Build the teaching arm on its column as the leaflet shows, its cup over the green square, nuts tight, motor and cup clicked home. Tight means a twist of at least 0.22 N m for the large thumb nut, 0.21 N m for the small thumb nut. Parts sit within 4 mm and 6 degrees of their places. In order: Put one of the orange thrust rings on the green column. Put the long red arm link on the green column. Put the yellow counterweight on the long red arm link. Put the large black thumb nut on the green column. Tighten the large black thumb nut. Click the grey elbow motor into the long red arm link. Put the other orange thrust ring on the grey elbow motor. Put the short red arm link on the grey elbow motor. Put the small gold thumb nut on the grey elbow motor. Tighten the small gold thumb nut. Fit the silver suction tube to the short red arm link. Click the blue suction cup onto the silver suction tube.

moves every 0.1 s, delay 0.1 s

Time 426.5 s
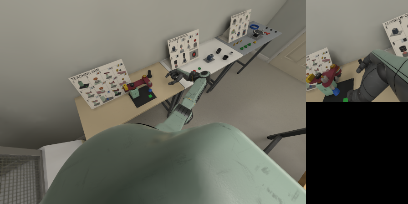C560 R532657393417553482479500598038t519517649i519595650m508553590r487548580e538630305 E466560

done
